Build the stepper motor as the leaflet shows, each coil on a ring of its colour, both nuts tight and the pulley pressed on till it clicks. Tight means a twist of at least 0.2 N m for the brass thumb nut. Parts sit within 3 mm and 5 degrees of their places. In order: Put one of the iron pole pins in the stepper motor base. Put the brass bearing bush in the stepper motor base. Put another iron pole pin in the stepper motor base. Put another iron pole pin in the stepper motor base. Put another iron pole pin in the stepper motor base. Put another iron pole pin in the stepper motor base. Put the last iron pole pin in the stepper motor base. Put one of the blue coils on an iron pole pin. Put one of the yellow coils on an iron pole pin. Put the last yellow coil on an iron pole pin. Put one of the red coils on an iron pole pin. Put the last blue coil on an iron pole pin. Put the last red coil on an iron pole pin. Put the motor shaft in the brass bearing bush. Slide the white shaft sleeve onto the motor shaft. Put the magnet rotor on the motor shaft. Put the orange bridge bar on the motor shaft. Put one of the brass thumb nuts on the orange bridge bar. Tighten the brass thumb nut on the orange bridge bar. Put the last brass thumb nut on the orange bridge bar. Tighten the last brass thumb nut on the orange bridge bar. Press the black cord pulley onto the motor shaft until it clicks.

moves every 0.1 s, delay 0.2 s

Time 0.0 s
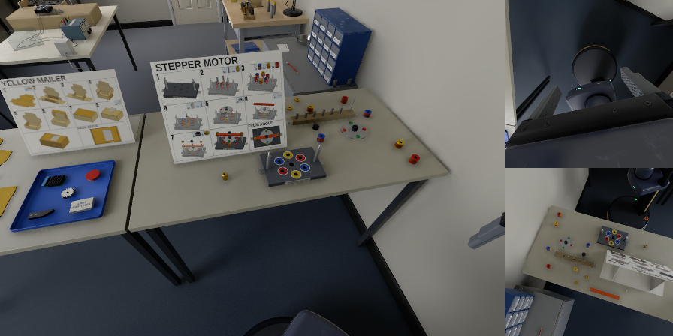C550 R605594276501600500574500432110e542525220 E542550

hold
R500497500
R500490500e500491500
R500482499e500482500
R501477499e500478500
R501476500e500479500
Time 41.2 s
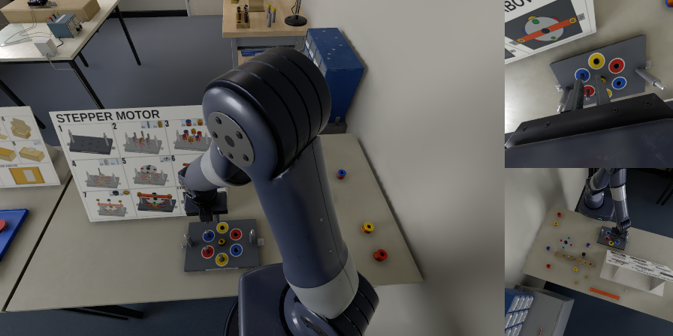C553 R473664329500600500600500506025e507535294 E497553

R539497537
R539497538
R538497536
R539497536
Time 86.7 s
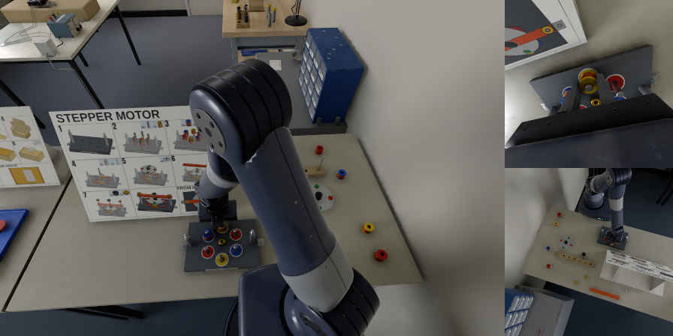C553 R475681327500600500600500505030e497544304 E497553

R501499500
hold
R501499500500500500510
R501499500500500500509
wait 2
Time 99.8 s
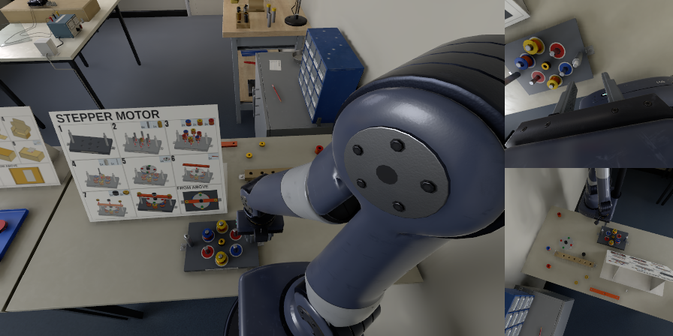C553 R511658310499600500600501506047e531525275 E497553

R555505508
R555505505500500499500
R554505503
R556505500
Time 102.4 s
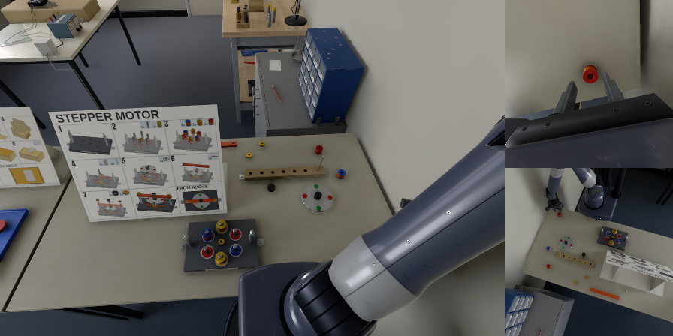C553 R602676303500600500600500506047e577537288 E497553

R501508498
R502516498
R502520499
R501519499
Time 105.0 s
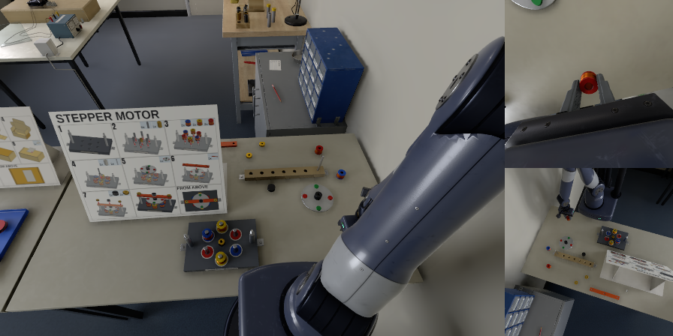C553 R570672313501600500600499506030e555531294 E497553

R448495515
R448495515
R449496516500500501500
R449496516
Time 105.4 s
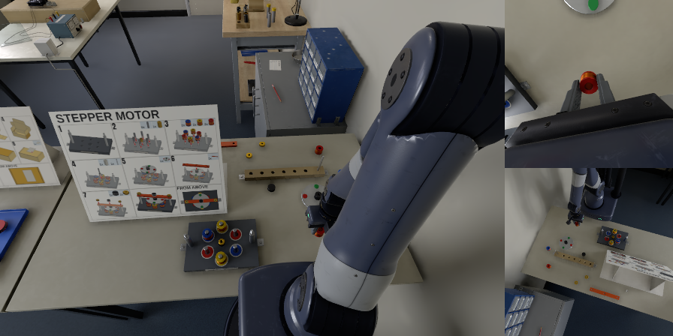C553 R548670319501600500600499506030e541530296 E497553

R448495516
R447495516
R447495516500500500500
R448495515
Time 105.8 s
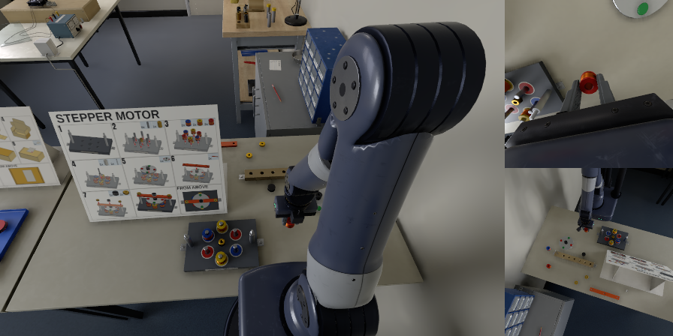C553 R525668327500600500600500506030e529530296 E497553

R448496514
R446496509
R446495502
R449495491
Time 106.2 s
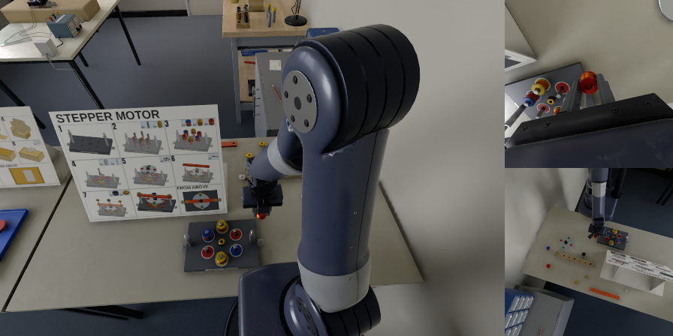C553 R502666333501600500600499506030e518533297 E497553

R452495481
R457496470
R465498462
R470499458
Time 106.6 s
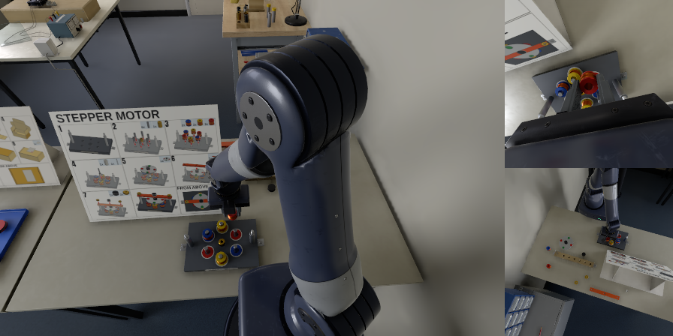C553 R480664327501600500600499506030e509533292 E497553

R474502460
R480506470
R487510481
R494509491
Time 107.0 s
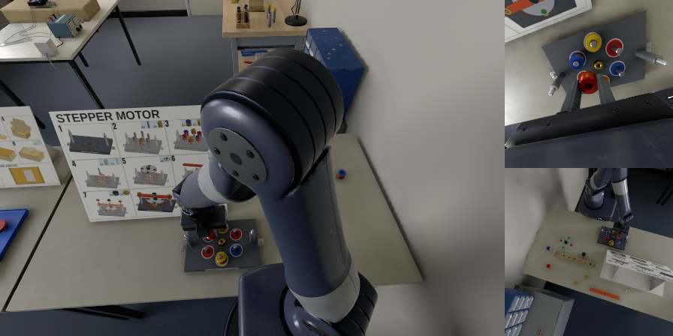C553 R467664311501600500600499506030e502533285 E497553

R499505497
R501502500
hold
hold
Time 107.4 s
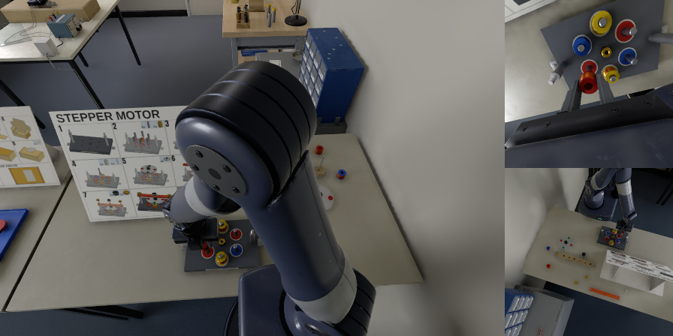C553 R464668307500600500600500506030e500535285 E497553

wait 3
R502499499
hold
R502499500
hold
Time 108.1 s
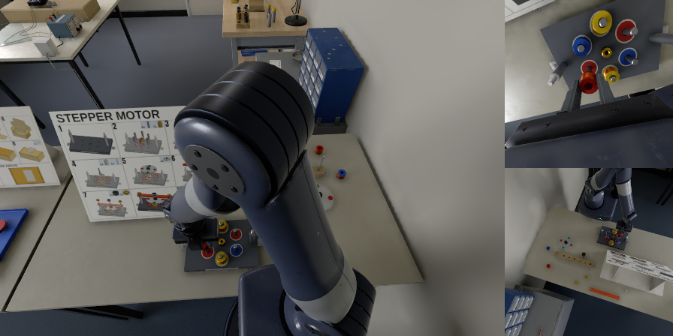C553 R465668307500600500600500506030e500535285 E497553

hold
R501504500
R501509500
R501510500
R501509500
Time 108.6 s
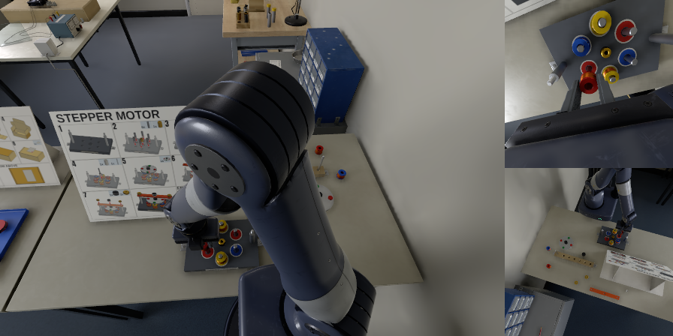C553 R465669307500600500600500506030e498536286 E497553

R501512499
R501514500
R501516500
R501517500
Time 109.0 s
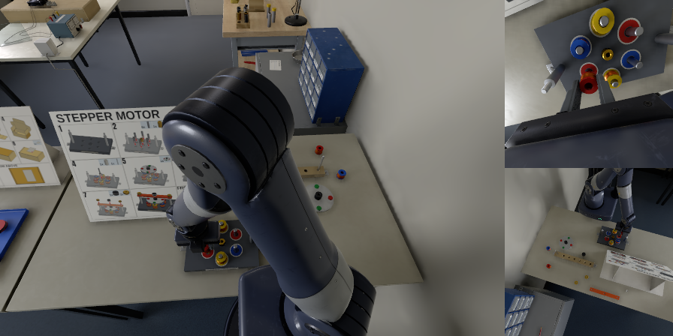C553 R465675307500600499600500506030e494539289 E497553

R501513500
R501506500
R501502500
hold
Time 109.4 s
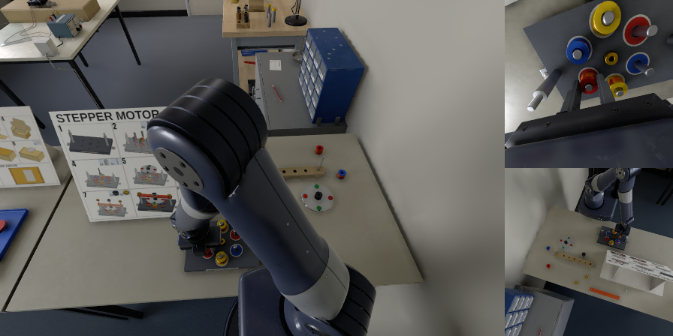C553 R465681307500600500600500506030e489543291 E497553

hold
hold
R501499500500500500510
hold
hold
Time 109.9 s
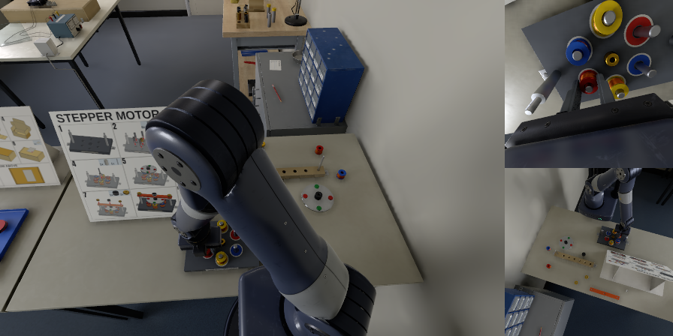C553 R465681307500600500600500506030e489543292 E497553

hold
R501494499
R501484499
R504472501
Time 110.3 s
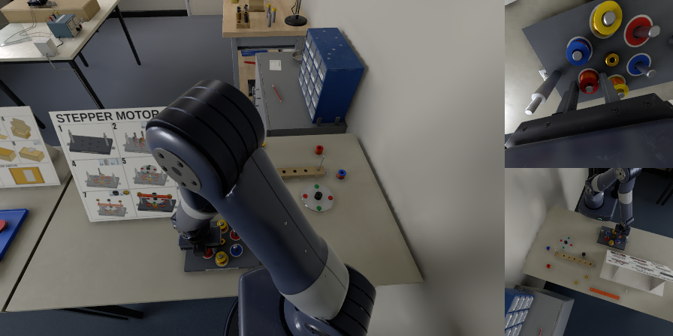C553 R465681307500600500600500506040e490542291 E497553

R509462505500498500500
R519463511500496500500
R532473519500494500500
R541487525500493500507
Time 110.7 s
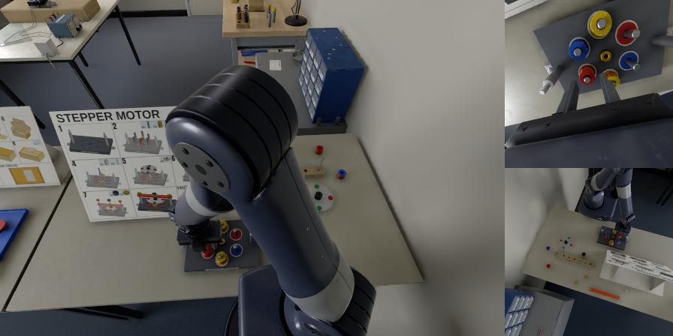C553 R467668309500600500600500508040e503533286 E497553

R545497527500492500500
R546502528500492500500
R547503529500492499500
R547504528501492499500
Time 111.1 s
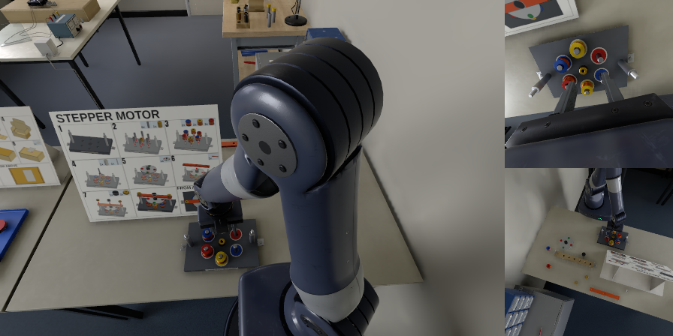C553 R485663319499600499598501519047e515530289 E497553

R547504529501491500500
R546503529500491500500
R546503529500492499500
R547504529501492499500
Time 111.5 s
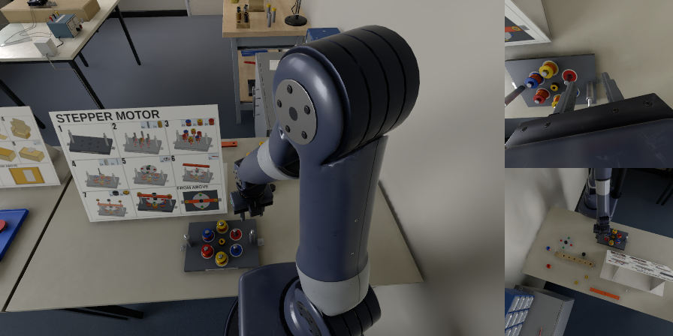C553 R505664331499600500595501531047e523531296 E497553

R547504529501491499500
R546504528500491499500
R547504529500492500500
R546504529501492500500
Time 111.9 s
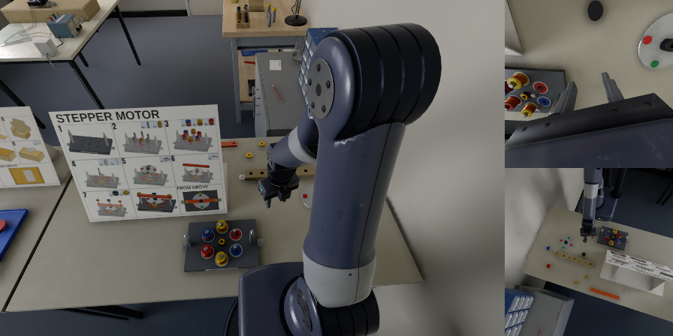C553 R525666343500600500590501543047e532533304 E497553

R547504529501491499500
R547504529500491499500
R546504529500492499500
R546504529501492500500
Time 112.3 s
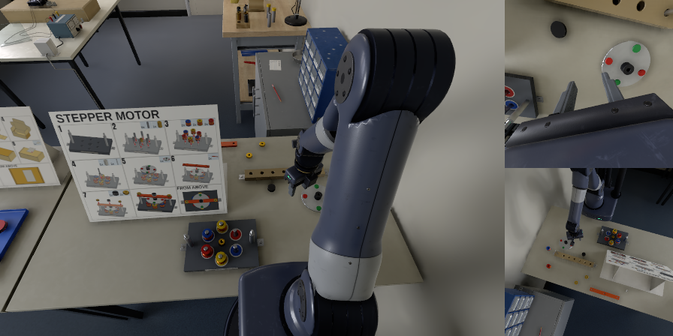C553 R546667355499600500584501554047e542538311 E497553

R546503528501492500500
R547503529500492499500
R546504529500492499500
R544505528501492500500
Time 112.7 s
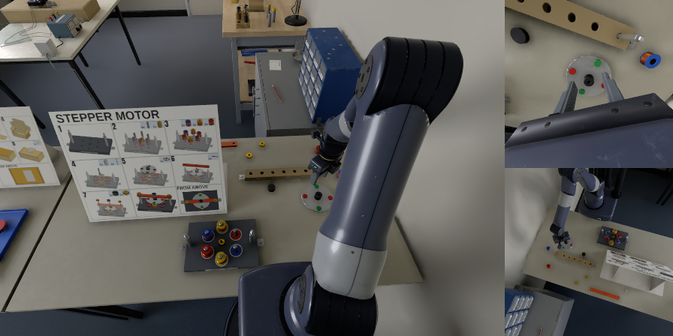C553 R566669368499600500577501564047e553544318 E497553

R541506525501492500500
R535509521500494499500
R524512515500496499500
R512511508
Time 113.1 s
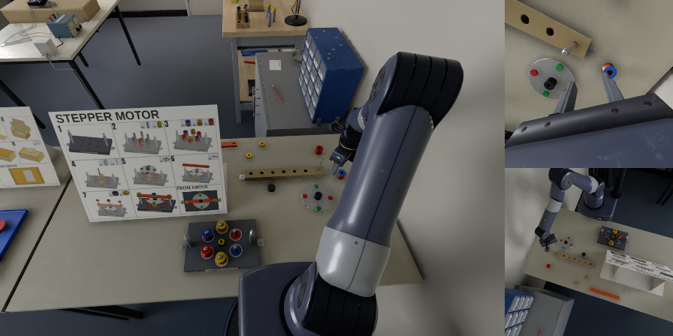C553 R585672379499600500569501573047e562554325 E497553

R505507502501499500500
R501503500
hold
hold
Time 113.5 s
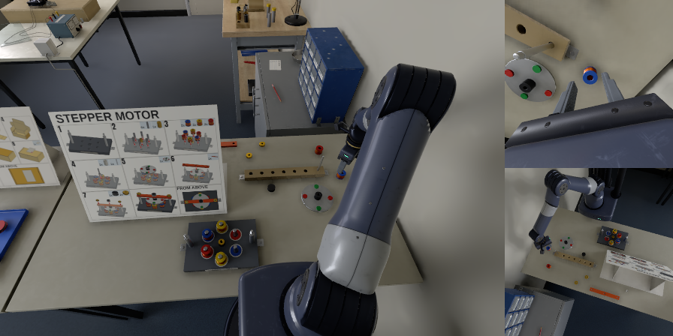C553 R590676382500600500566500575047e565557327 E497553

hold
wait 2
R499499498
hold
R499499499
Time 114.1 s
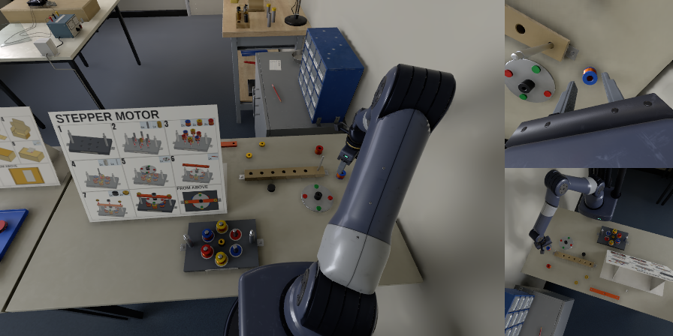C553 R590676382500600500566500575047e565557327 E497553

hold
hold
R503508498
R505517497
R504520497
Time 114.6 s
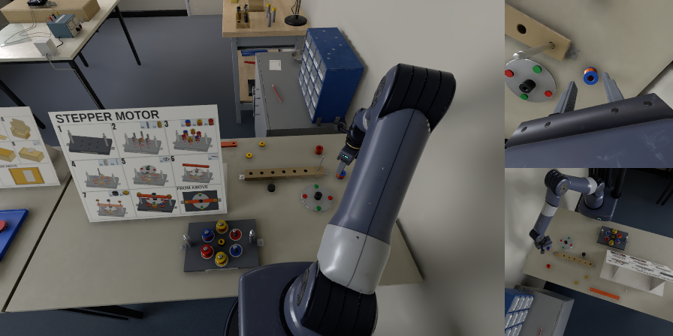C553 R590677382500600500566500575047e565558328 E497553

R502519499
R501513499
R500507499
hold
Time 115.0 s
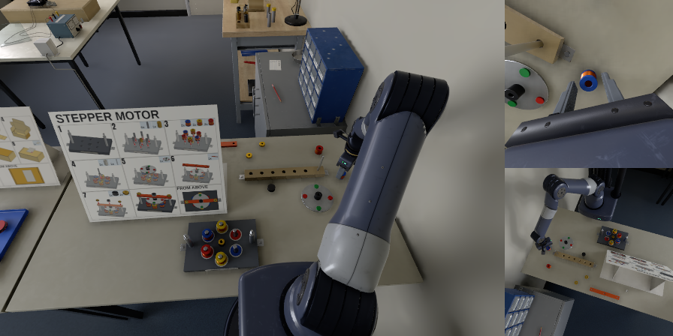C553 R591685381500600500566500575047e567563331 E497553

hold
R500500499500500500477
hold
hold
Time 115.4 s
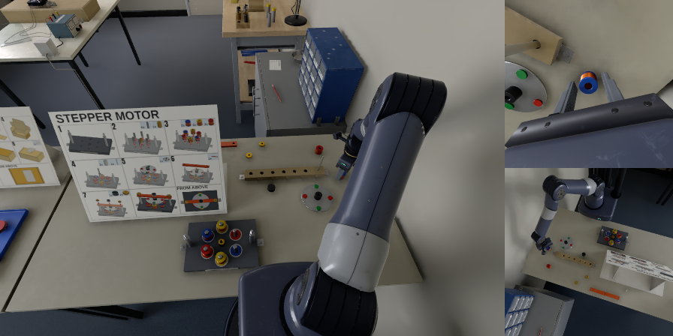C553 R591686381500600500566500575043e567563331 E497553

hold
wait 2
R499497499
R499488499500500500490
R496478497500501500500
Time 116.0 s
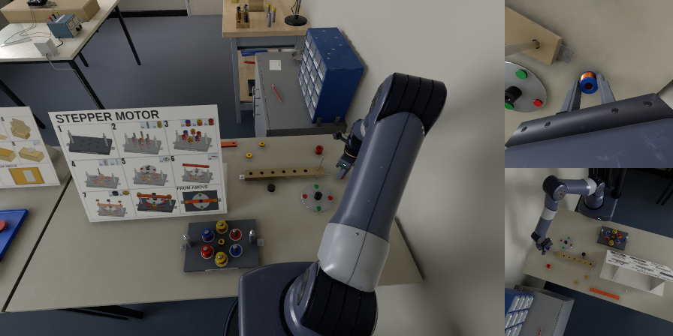C553 R591686381500600500567500575030e567563331 E497553

R486471489500503500500
R474468480500505500500
R465474473500508500500
R460483469500509500500
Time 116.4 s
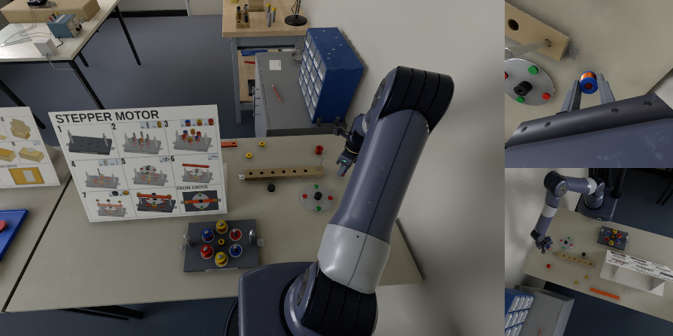C553 R587676378500600500569500573030e562553324 E497553

R458488468499509500500
R458488468499509500500
R458487469500509500500
R457487468500509500500
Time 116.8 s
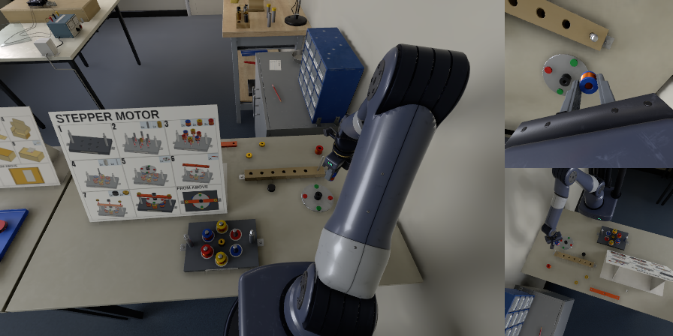C553 R569669366500600500578500563030e552542315 E497553

R458488468500509501500
R458488468500510501500
R458488468499510500500
R458488469499509500500
